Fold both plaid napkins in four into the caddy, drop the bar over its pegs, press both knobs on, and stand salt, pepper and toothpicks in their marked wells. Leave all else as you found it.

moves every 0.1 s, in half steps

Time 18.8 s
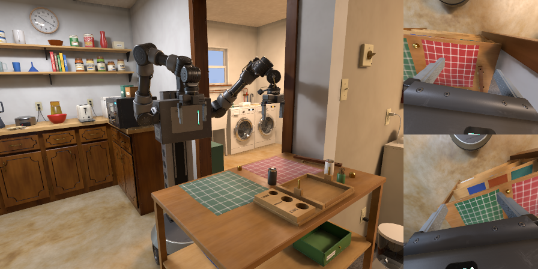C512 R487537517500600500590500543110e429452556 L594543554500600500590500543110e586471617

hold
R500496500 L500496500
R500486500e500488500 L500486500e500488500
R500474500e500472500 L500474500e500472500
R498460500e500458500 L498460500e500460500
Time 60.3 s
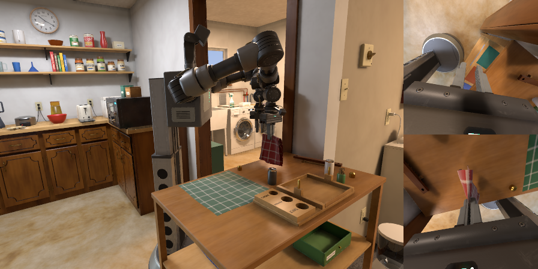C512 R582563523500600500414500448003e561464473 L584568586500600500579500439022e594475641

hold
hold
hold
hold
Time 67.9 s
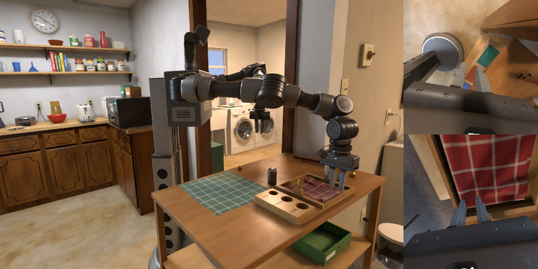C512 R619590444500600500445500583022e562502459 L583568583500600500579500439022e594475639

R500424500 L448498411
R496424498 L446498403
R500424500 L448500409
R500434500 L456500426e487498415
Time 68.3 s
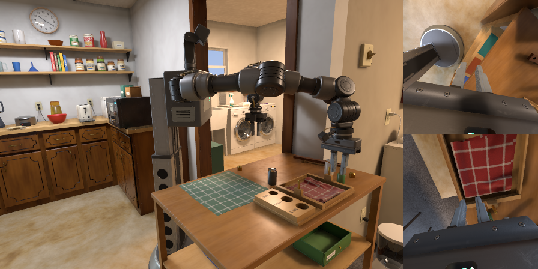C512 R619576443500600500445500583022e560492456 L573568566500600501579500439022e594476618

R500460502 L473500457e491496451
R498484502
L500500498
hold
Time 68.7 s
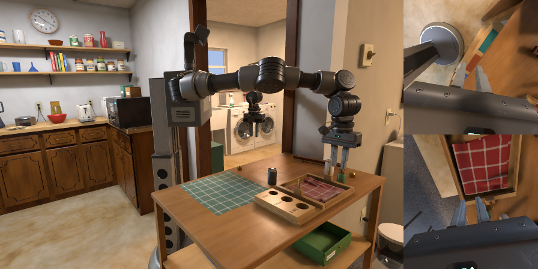C512 R619571444500600500445500583022e560489456 L570568561500600500579500439022e593475612

hold
R479500530500488500503e476480466 L503500494498496500500
R456498561500474500504e458468442 L507500487500492500503
R442496581502464500500e453468439 L508498483500488500500e495494488
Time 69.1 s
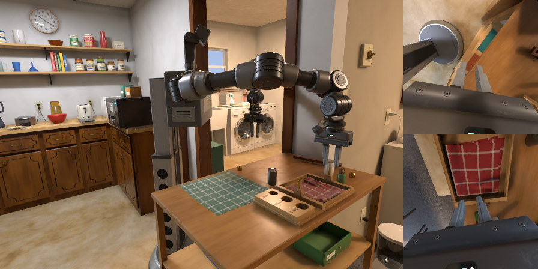C512 R614571451500600499436500577026e556486450 L571568559500600500581500442024e593476611

R439496585502462500500 L506498483500488500500e495488486
R437498587500462500500 L508498483500488500500e495490486
R437498591500460500505 L512500483500488500504
R437498589500460502500 L519500470500480500500
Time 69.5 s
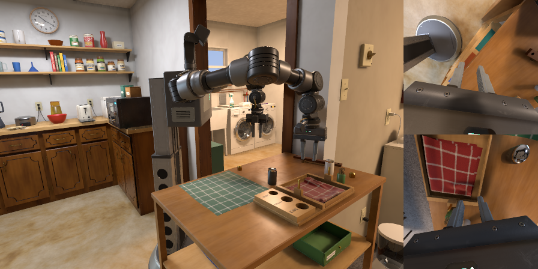C512 R601571468501600499418501557031e550482443 L573568555500600500586500449029e592474608

R439498589502460502500e496472504 L523500455500472500503
R440498583502464502500 L527500449500468500500
R445500574502468502500 L525500453500470500500
R465500548500480502500 L517500470500480498500
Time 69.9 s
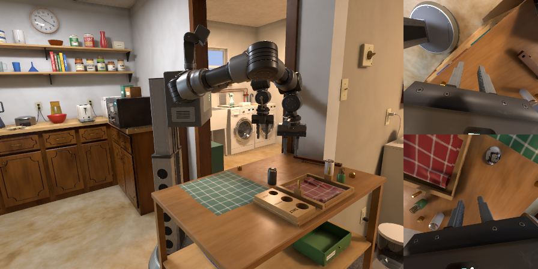C512 R590571484500600500407500536031e550478444 L578568546500600500595501468032e590476602

R486500520500490502500
L500500498498498500500
R500500500 L500500500
hold
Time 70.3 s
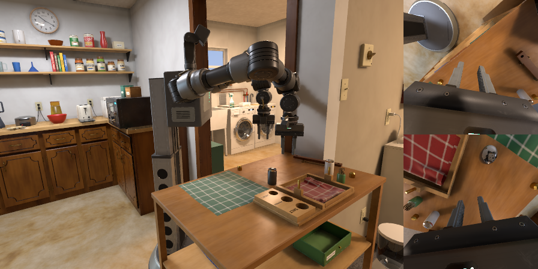C512 R589571485500600500406500533031e550478445 L579568545500600500595500470032e590476601

B500500498
B500500491
B500500482
B500500472
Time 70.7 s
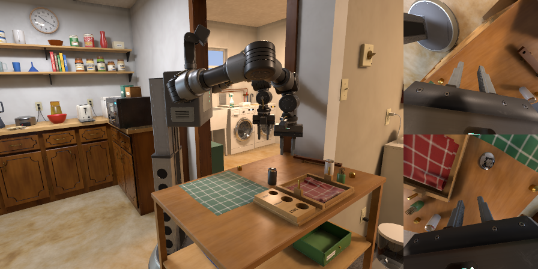C512 R587571482500600500407500536031e547478443 L578568543500600500595500468032e591476598

R498500496 L498500496 B500500462
B500500453
B500500445
B500500439
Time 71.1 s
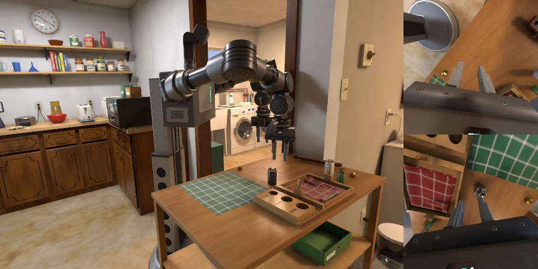C512 R574571467499600500412500548031e529478434 L574568529500600500590500455032e593476582

R498500500 B500500433
B500500428
B500500423
R498498498 L498498498 B500500419
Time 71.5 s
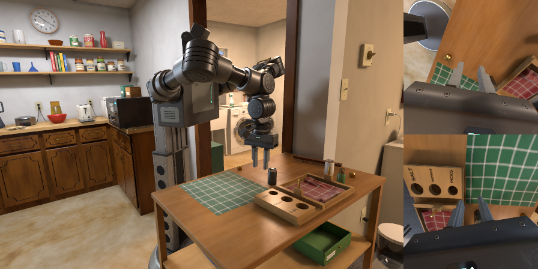C512 R547571446500600500426500568031e499478425 L561568506499600500576500435032e593476556

B500500418
B500500417
B500500419
L500500502 B500500419
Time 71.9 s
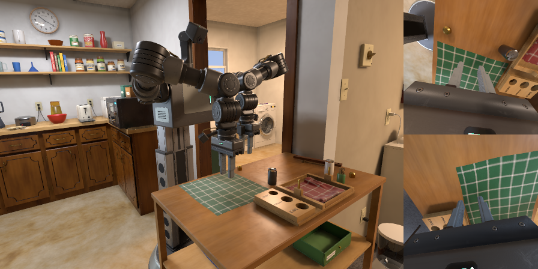C512 R514571431500600500445500584031e463478423 L542568486500600500558500419032e586476527

R500500502 B500500422
B500500427
L500500502 B500500432
B500500438
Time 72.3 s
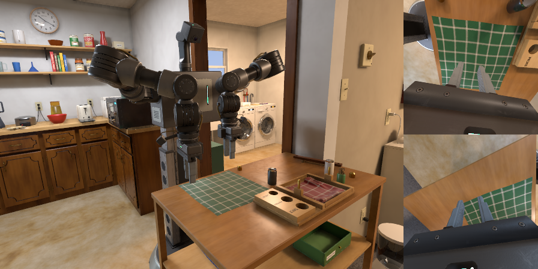C512 R484571426500600500464500593031e431478429 L523568473500600500539500408032e574476504

B500500444
R502498502 B500500452
L502500502 B500500461
B500500470
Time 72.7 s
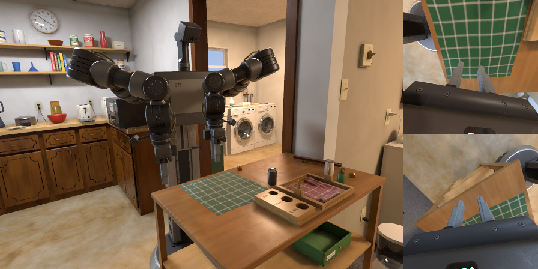C512 R464571426500600500477500597031e411478436 L509568467500600500527500404032e563476489

R504500502 B500500480
B500500490
R504500500 L504500502
hold
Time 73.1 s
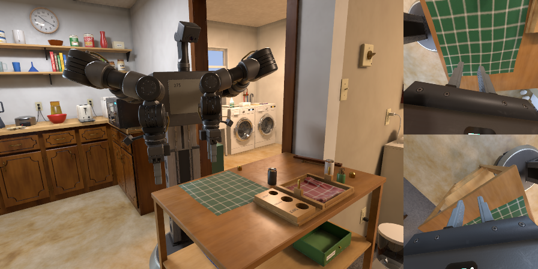C512 R461571426500600500480500598031e406478439 L507568467500600500524500403032e560476486

hold
hold
R502502504500498500500 L504502502
R526514517500492500500 L525514509500494500500
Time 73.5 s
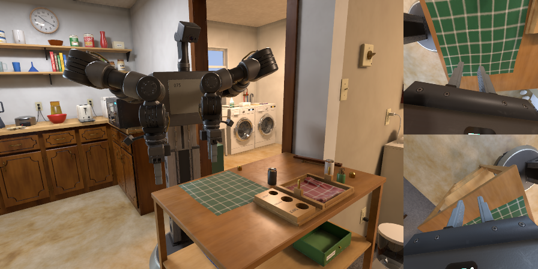C512 R461571427500600500479500598031e407478439 L508568467500600500524500403032e561476486

R552526535500484500500 L552530519500486500500
R575536548500478500500 L577544524500480500500
R584542553500476500500 L589550527500478500500
R586544555500476500500 L590550529500476500500
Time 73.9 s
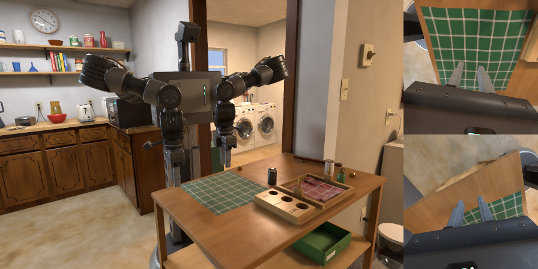C512 R474577434500600500466500594031e419482437 L520576471500600500535500406032e573482489

R585546557500476500500e593528500 L588552531500476500500e580534530
R585544557500474498500e593526506 L586550531500478500500
R578544552500476498500 L582550530500480498500
R559546540500482500500 L558550520500484498500
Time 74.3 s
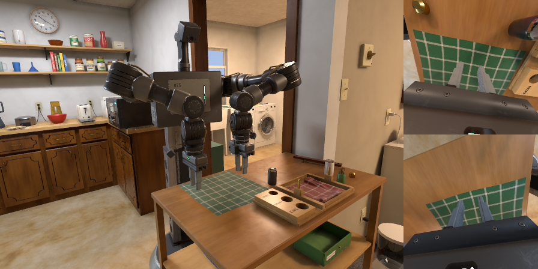C512 R490586446500600500451500587031e437488438 L538586477500600500550500413032e589489495

R535544522500490500500 L534546513500490500500
R513530509 L513530505
hold
hold
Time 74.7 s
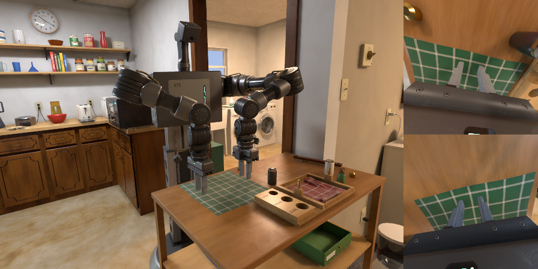C512 R495593449500600501447499585031e443493439 L542593479500600500553500416032e592495497

hold
hold
hold
hold
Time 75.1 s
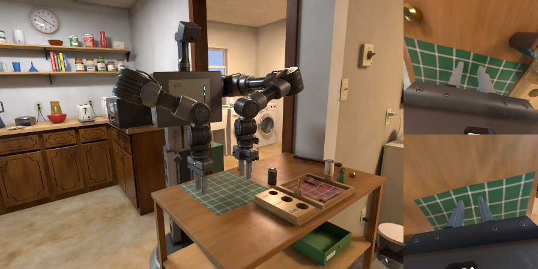C512 R495592449500600500447500585031e443493439 L542593479500600500553500416032e592495497

L498500498
hold
hold
hold
R498516502498500500500 L498514502502492500500
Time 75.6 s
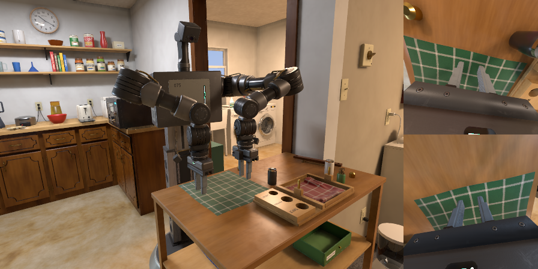C512 R495592449500600500447500585031e443493439 L542593479500600500553500415032e592495497

R498532504 L496528504502484500500
R498534502 L498532504
R500522500 L500522500
R500510500
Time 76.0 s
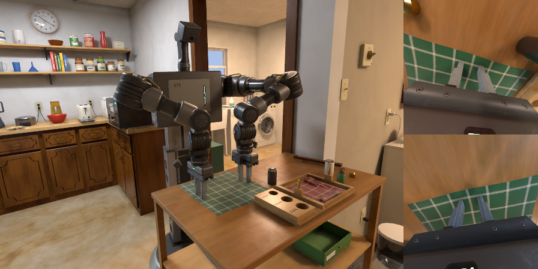C512 R495598449500600500447500585031e443497439 L542598479500600501559501420032e592499497

hold
L500504500500498500500
R500506500500500500497 L500502500500498500497
hold
